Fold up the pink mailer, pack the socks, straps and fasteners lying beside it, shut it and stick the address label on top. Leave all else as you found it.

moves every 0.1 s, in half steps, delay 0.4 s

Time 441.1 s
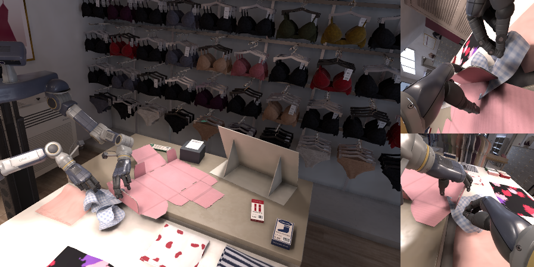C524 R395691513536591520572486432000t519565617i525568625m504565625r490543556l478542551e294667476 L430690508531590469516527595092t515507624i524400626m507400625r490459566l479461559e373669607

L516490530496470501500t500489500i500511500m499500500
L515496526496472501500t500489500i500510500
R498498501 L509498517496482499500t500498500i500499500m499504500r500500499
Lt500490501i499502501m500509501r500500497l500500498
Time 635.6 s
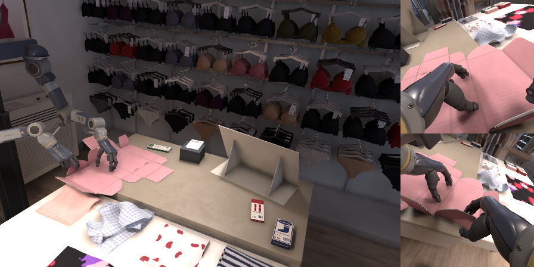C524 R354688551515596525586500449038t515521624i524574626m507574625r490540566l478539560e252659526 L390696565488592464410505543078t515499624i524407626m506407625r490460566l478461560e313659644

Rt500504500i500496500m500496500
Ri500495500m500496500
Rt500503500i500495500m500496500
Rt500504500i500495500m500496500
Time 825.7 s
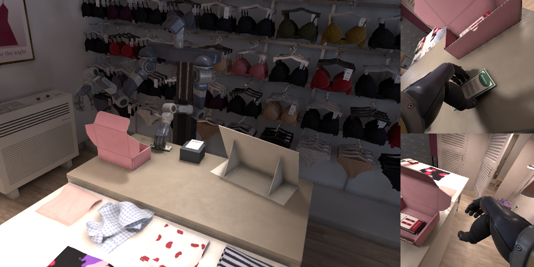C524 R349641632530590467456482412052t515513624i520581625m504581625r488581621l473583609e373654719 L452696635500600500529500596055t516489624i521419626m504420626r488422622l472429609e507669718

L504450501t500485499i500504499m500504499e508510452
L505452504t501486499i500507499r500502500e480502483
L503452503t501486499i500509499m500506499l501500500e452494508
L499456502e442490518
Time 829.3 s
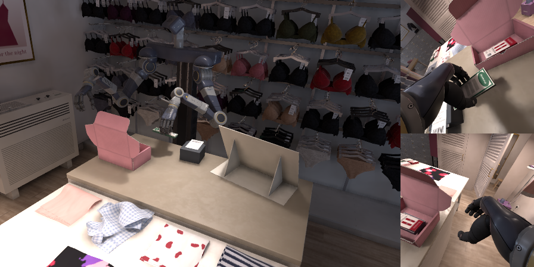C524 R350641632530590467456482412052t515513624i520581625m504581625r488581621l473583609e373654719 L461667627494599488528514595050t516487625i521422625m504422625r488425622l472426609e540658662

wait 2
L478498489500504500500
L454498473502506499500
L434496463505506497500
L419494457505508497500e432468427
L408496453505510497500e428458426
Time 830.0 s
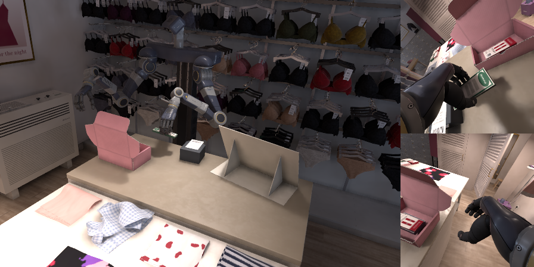C524 R350641632530590467456482412052t515513624i520581625m504581625r488581621l473583609e373654719 L460668627494599488528513595050t516487625i521422625m504422625r488425622l472426609e540658662

L404496450505510497500e425456437
L402494449505510497500e422454447
L402492449505510497500e420450455
L406492451505510497500e421450464
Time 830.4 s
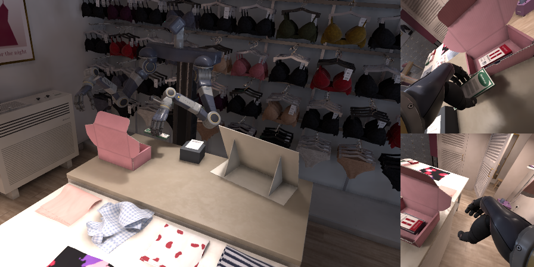C524 R350641632529590467456482412052t515513624i520581625m504581625r488581621l473583609e373654719 L447667619495600491533510594050t516487625i521422625m504422625r488425622l472426609e528654650

L412492452504508499500m500505499r500502500e427452474
L431494460502508499500
L450494470
L476496482500502500500
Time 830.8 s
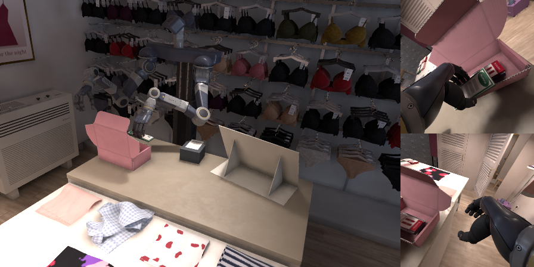C524 R350641632529590467456482412052t515513624i520581625m504581625r488581621l473583609e373654719 L425666608498600497540504592050t516487625i521422625m504422625r488425622l472426609e510644638

hold
hold
L506500502499500502500
L504500501
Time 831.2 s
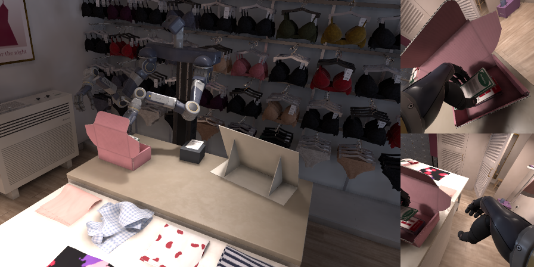C524 R349642632530590467456482412052t515513624i520581625m504581625r488581621l473583609e373654720 L409665600500600500545500589050t516487625i521422625m504422625r488426622l472426609e496635634

L502502501
L502522501
L504544501
L504558501
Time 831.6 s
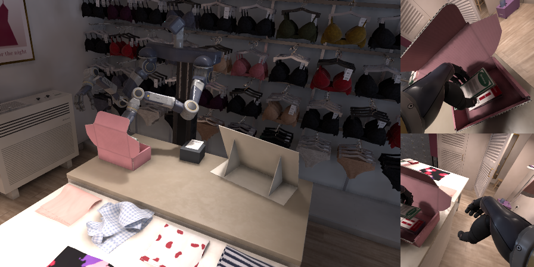C524 R349641632530590467456482412052t515513624i520581625m504581625r488581621l473583609e373654720 L408665599500600500546500589050t516487625i521422625m504422625r488426622l472426609e496635633

L504562501
L503552503
L503538503e505510506
L503530503
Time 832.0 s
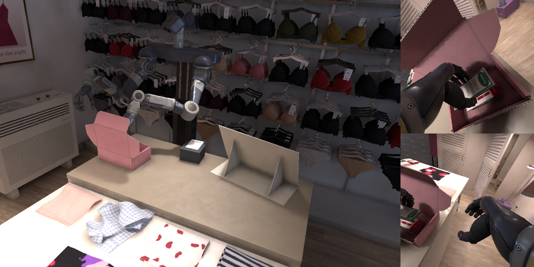C524 R349641632530590467456482412052t515513624i520581625m504581625r488581621l473583609e373654720 L408670599500600500546500589050t516487625i521422625m504422625r488426622l472426609e496637635

L504528501
L502516501
Lt500490499i499506500m500503500r500501500
L504504501t500497500i500501500m500501500
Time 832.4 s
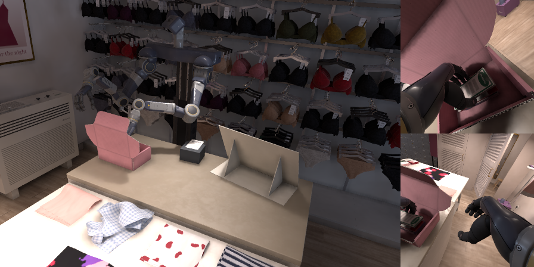C524 R349641632530590467456482412052t515513624i520581625m504581625r488581621l473583609e373654720 L408681599500600500546500589050t516487625i521422625m504422625r488426622l472426609e497641637

L506504502t500501500i500498500m500498500r500499500l500499500
Lt500503500i500497500m500497500r500498500l500497500
Lt500504500i500496500m500496500r500496500l500496500
Lt500504500i500496500m500495500r500495500l500495500
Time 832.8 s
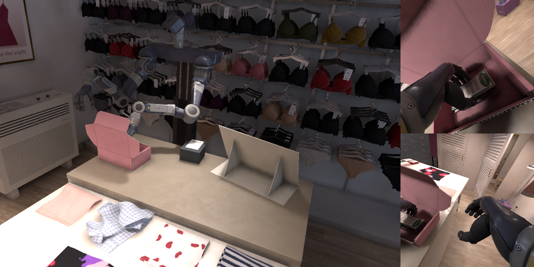C524 R350641632530590467456482412052t515513624i520581625m504581625r488581621l473583609e373654719 L408685599499600500546501589049t516486625i521423625m504423625r488426622l472426609e498642638

Lt500509500i500489500m500489500r500485500l501486499
Lt500507500i500489500m500489500r500484500
Li500493500m500494500r500486500
Lt499501500i500500499m500499500r500496500
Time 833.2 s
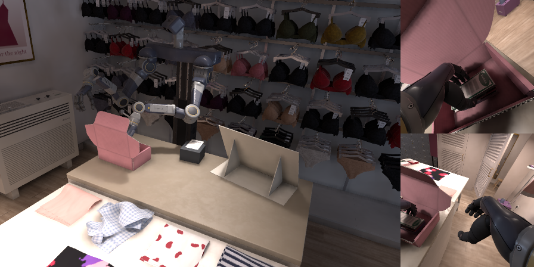C524 R349642632530590467456482412052t515513624i520581625m504581625r488581621l473583609e373655719 L408685599499600500546501589055t516489625i521419626m504419625r488425621l472423609e498642638

Li500502500m500502500r500501500
L502496501
L502490501
L502472501r500501500
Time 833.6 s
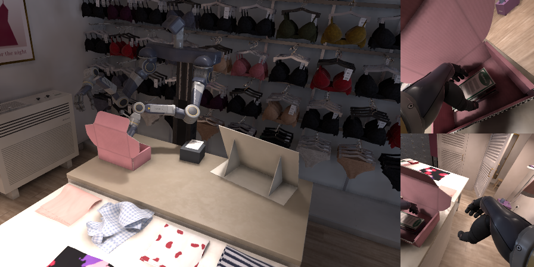C524 R349641632530590467456482412052t515513624i520581625m504581625r488581621l473583609e373655719 L408686599500600500546500589075t516497625i521407626m504408625r488408622l473410608e498643638

L502448501
L504424501
L510410501t500498500i500502500m500501500r500501500l499499500e499464477
L533412489500500506500i500501500e523472478
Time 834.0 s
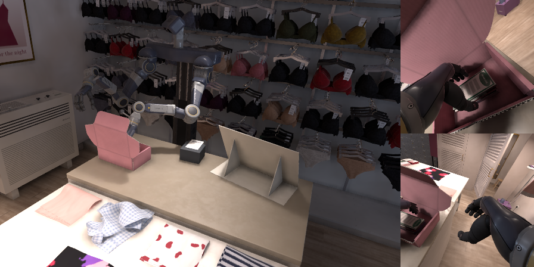C524 R349641632530590467456482412052t515513624i520581625m504581625r488581621l473583609e373654719 L408684599500600500546500589073t515497625i521409626m504410625r488409622l473410608e498642638

L560422474501502511500t500499500i500502500m500503500r500503500l500501501e553490485
L582442464502502515500t500499500i500501500m500501500e575510495
L594458460502502520500t500494500i500503500m500502500r500503500l500503501e586522507
L598466459504502522500t500497500i500503500m500502500e587526518
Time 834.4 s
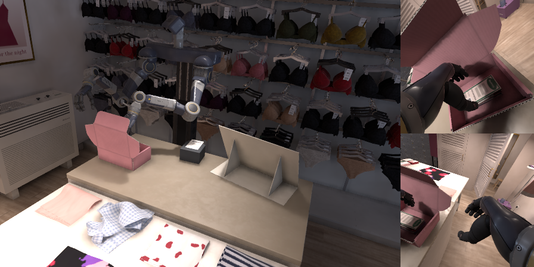C524 R349641632530590467456482412052t515513624i520581625m504581625r488581621l473583609e373654720 L410667598499600500546501589072t515496625i521410626m504410625r488409621l472409608e497637635

L600468461502502520500t500497500i500504500m500504500r500503500l500502500e583524523
L601468464502502520500i500501500m500501500e575520527
L601466462502502520500t500494500i500503500m500502500r500503500l500501499e567516529
L601468457502500520500t500501500i501500500m501500500l499499499e558512528
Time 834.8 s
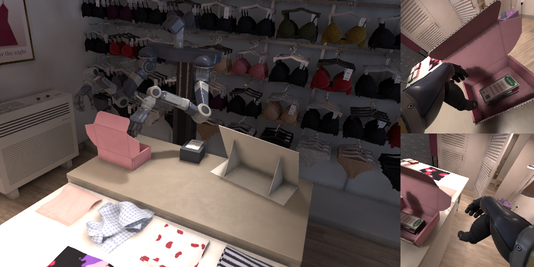C524 R350641632530590467456482412052t515513624i520581625m504581625r488581621l473583609e373655720 L427656590486599501546506588066t515493625i521413626m504412625r488413621l473412610e513639634

L599472455502500520500t500497500i500503500m500502500r500503500l499499498e549508525
L592476457502502520500i500503500m500503500l499494498e540504520
L582478464501502517500i500501500m500501500r500502500l499500498
L566480474502500513500t500493499i500504500m500502500
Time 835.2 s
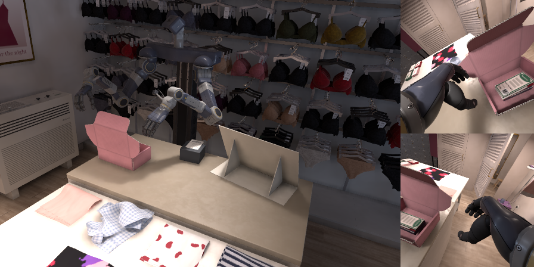C524 R350641632530590467456482412052t515513624i520581625m504581625r488581621l473583609e373654720 L448648582471596503546512588059t515489625i521416626m504415625r488416621l474418611e530643640

L549482482501500511500t500499500i500501500m500501500
L528490490t500495500i500504500m500503500
Lt500502500i500500499m500502500
Li500499500
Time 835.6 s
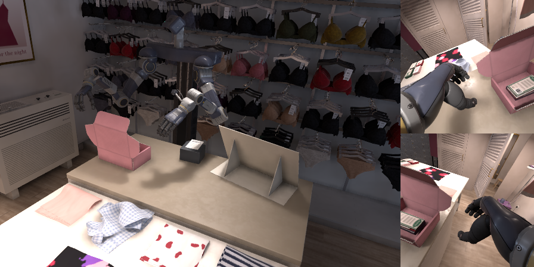C524 R350641632530590467456482412052t515513624i520581625m504581625r488581621l473583609e373654720 L467643573458591504545517588056t515488625i521418626m504417625r488418622l472416609e539645645

Li500499500
hold
hold
R501502502 L501502502
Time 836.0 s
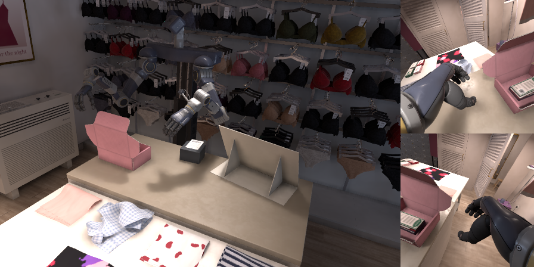C524 R350641632530590467456482412052t515513624i520581625m504581625r488581621l473583609e373654720 L472641571455589504545518588049t515484625i521421625m504419625r488419622l472417609e541645646

R501516502e496516501 L501516502e501514496
R501532502e494532500 L501532502e501532496
R499540502e496540499 L499540502e499540496
R499536502e499536498 L499536502e499536496
R501526502e499526498 L499524502e499526498
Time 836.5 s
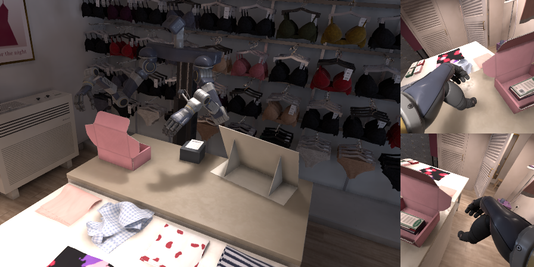C524 R350642632530590467456482412052t515513624i520581625m504581625r488581621l473583609e373655720 L472642571455589504545518588052t515487624i521420625m504420625r488419622l472417609e541645646

L501508502
hold
hold
R499500502
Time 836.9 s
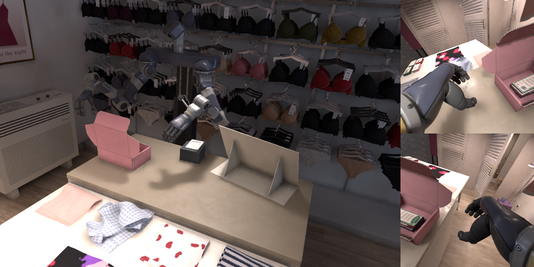C524 R350650632530590467456482412052t515513624i520581625m504581625r488581621l473583609e373663720 L472650571455589504545518588052t515487624i521420625m504420625r488419622l472417609e541653646

hold
Li500499500
Lt500504501i500495501m500498500r500503499
Lt500512501i501488501m500490501r500520492l502510500
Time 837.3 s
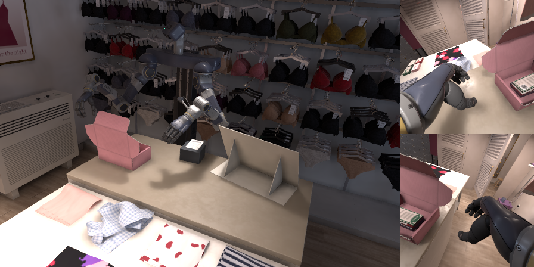C524 R350651632529590467456482412052t515513624i520581625m504581625r488581621l473583609e373664720 L472651571455589504545518588052t515487624i521420625m504420625r488419622l472417609e541654646

Lt500518500i502479500m501481501r501537474l505530491
Lt500520498i502481498m502480500r502535456l507543467
Lm502485499r502519456l504530455
Lt500507498i501496499m501492499l501510464
